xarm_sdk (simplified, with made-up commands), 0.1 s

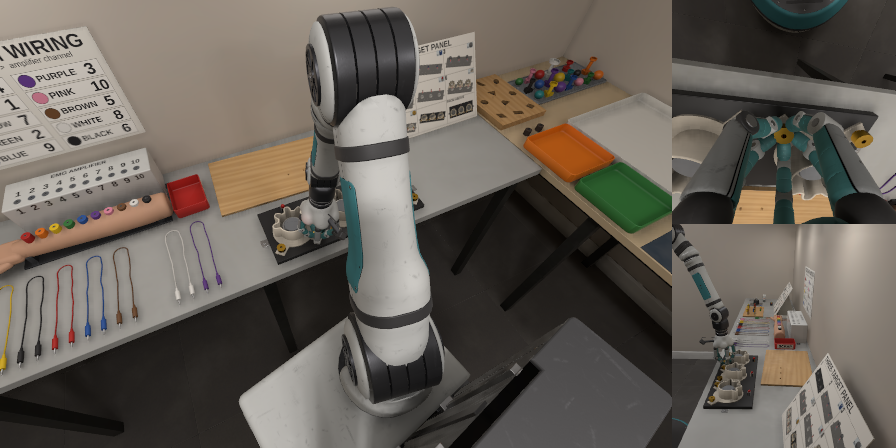R 464 -141 41, 8 6 -99, 83 54 10, 19, tips 0 -18 147, 16 -5 146, 10 14 147, -10 14 147, -16 -5 146. Base. Head -37 54. Camera 1 141 816, 47 -36 -81, -60 -80 0
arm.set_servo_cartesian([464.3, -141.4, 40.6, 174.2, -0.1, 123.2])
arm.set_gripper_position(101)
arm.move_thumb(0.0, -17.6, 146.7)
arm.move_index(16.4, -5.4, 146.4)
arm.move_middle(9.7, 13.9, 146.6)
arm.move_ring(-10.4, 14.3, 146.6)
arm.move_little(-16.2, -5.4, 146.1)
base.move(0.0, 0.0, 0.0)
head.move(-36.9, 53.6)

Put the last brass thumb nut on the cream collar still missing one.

arm.set_servo_cartesian([464.4, -141.0, 40.7, 174.2, -0.1, 123.2])
arm.set_gripper_position(27)
arm.move_thumb(0.0, -16.6, 145.7)
arm.move_index(14.9, -4.4, 145.4)
arm.move_middle(8.7, 12.4, 145.6)
arm.move_ring(-9.4, 12.8, 145.6)
arm.move_little(-14.7, -4.9, 145.1)
head.move(-36.7, 53.5)
